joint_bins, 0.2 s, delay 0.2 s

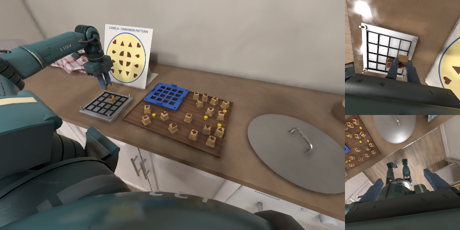R joints 161 28 -115 85 -30 109 -127, 323 -140 1361, 0 0 -100, 0 -100 0, 110. L joints 110 90 -107 76 -91 93 -88, 357 631 999, 0 0 -100, 96 27 0, 22. Torso joints 415. Base. Head 37 44. Camera 95 49 1346, 57 43 -70, 60 -80 0

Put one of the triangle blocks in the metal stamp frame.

128 128 128 128 128 128 128 255 124 128 126 128 129 123 128 30 128 128 128 128 128 128
